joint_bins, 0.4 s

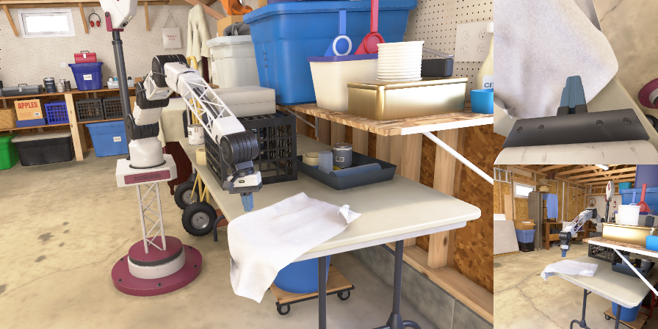R joints 77 56 6 54 3 57 -137, 295 -1178 817, 7 -12 -99, -84 52 -12, 0. Camera -3 -2274 1270, 25 93 -27, 96 -28 -6

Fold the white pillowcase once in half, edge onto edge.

128 131 129 129 122 142 111 0
